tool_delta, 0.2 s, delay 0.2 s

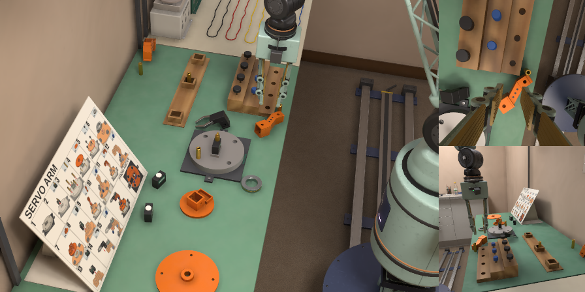R 203 1230 1456, -2 100 -2, 99 1 -17, 38. Base. Camera 1339, 3 71 71, 100 -4 0

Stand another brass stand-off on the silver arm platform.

R539533519498502504500
